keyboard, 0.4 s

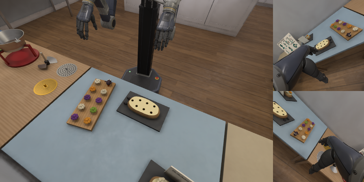R -259 404 764, 0 100 0, -31 0 -95, 96, tips 15 -12 123, 21 106 124, 4 106 125, -13 107 122, -28 104 102. L 132 394 663, 0 100 0, 31 0 95, 96, tips 15 12 123, 21 -106 124, 4 -106 125, -13 -107 122, -28 -104 102. Base. Camera 663, 2 78 63, 100 -2 0

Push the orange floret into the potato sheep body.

B 58 91 -2.6
